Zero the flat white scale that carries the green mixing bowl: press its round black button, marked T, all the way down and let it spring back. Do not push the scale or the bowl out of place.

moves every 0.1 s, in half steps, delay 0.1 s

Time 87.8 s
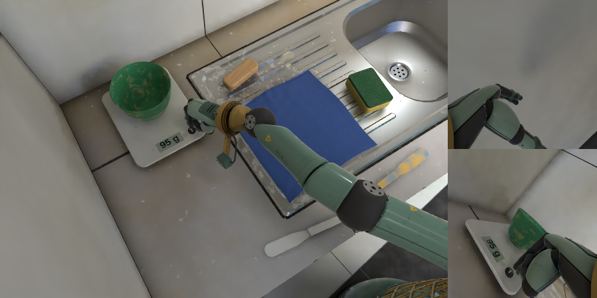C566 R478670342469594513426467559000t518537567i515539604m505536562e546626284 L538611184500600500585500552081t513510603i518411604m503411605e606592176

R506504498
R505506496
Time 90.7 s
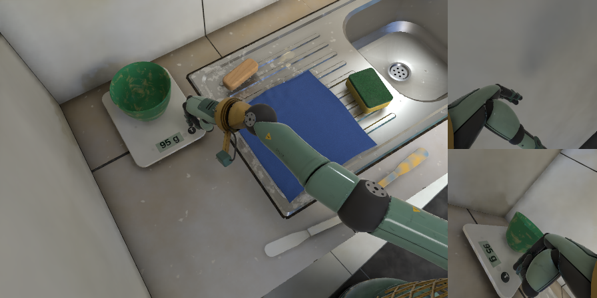C566 R477667341469594513426467559000t518537567i515539604m505536562e546624284 L538611184500600500585500552081t513510603i518411604m503411605e606592176

hold
hold
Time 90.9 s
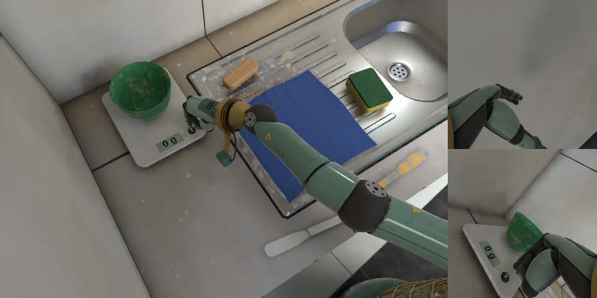C566 R477667341469594513426467559000t518537567i515540605m505536562e546624284 L538611184500600500585500552081t513510603i518411604m503411605e606592176

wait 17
R511494494
R517488489
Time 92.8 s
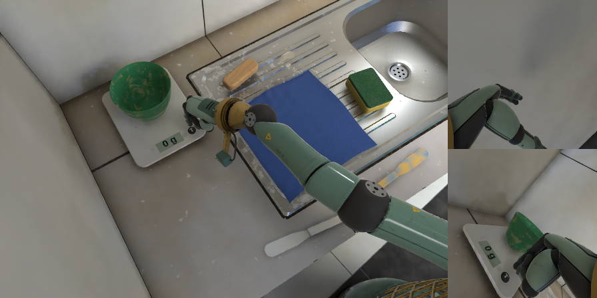C566 R477667341469594513426467559000t518537567i515540605m505536562e546624284 L538611184500600500585500552081t513510603i518411604m503411605e606592176

R526478484
R534470478
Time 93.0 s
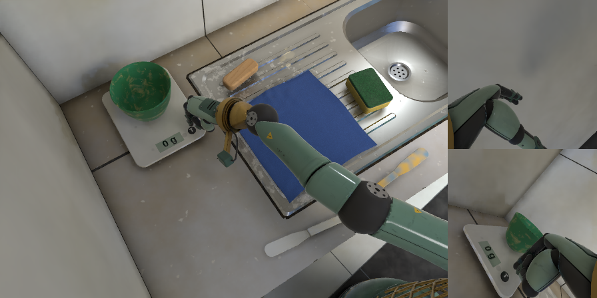C566 R478666341468594513426467559000t518537567i515540605m505536562e546622282 L538611184500600500585500552081t513510603i518411604m503411605e606592176

R542464472
R546458471
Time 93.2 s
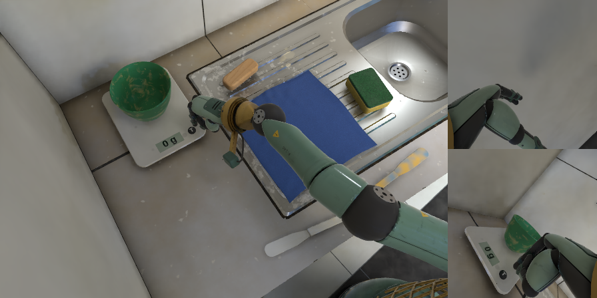C566 R481663339468594513426467559000t518537567i515540605m505536562e546617278 L538611184500600500585500552081t513510603i518411604m503411605e606592176

R547456470
R549456471
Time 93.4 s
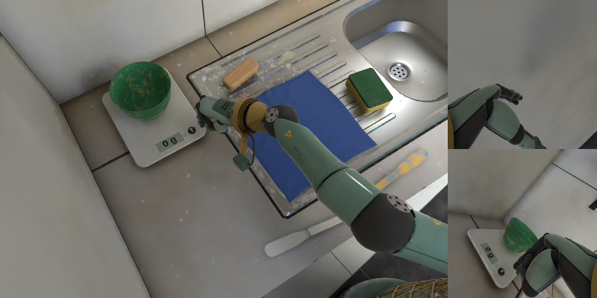C566 R486658336468594513426467559000t518537567i515540605m505536562e547610274 L538611184500600500585500552081t513510603i518411604m503411605e606592176

R546456471
R543458471
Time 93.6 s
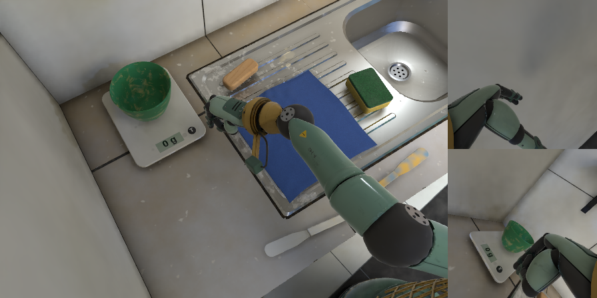C566 R492652332468594513426466559000t518537567i515540605m505536562e549603267 L538611184500600500585500552081t513510603i518411604m503411605e606592176

R540464473
R535470477
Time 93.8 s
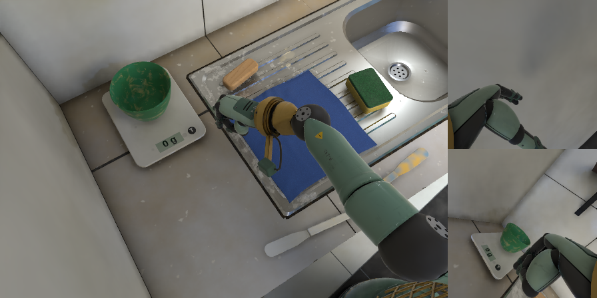C566 R495649330468594513426466559000t518537567i515540605m505536562e550601265 L538611184500600500585500552081t513510603i518411604m503411605e606592176

R525478483
R517486489
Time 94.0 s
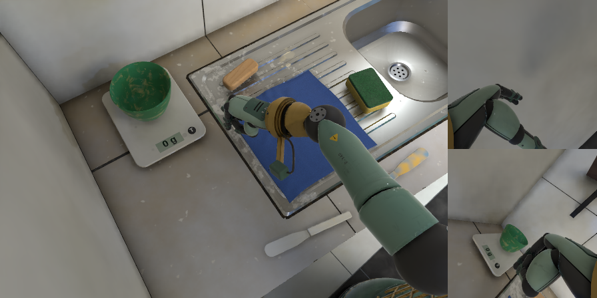C566 R499645327468594513426467559000t518537567i515540605m505536562e552597262 L538612184500600500585500552081t513510603i518411604m503411605e606592176

R511494494
hold
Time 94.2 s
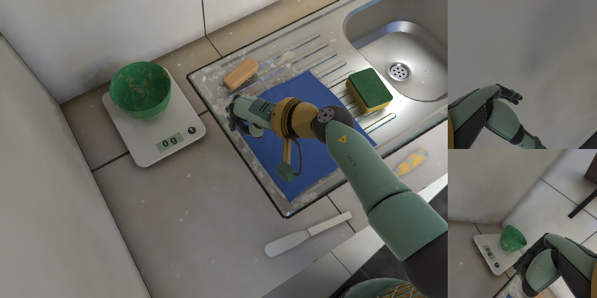C566 R500644326468594513426467559000t518537567i515540605m505536562e553596260 L538612184500600500585500552081t513510603i518411604m503411605e606592176

hold
hold
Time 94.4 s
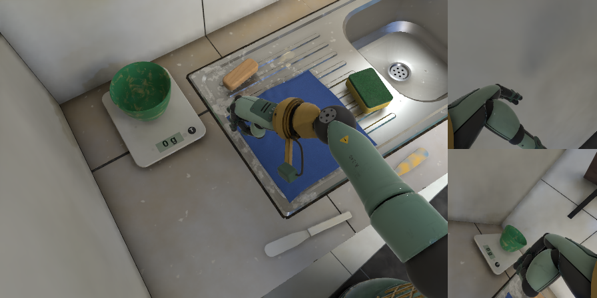C566 R500643326469594513426467559000t518537567i515540605m505536562e554596260 L538612184500600500585500552081t513510603i518411604m503411605e606592176

hold
R503498500
R498500501
hold
